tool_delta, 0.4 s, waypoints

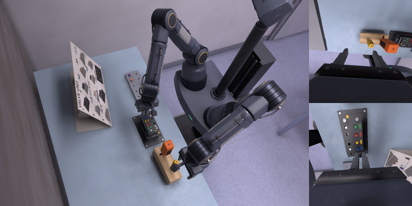R 98 1211 628, -3 100 -3, -91 -4 -41, 8. L 265 1064 299, 0 100 1, -42 -1 91, 76. Base. Camera 1349, 11 86 49, 99 -12 0

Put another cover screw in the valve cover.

R500499505500500500492 L500500500 B500500500
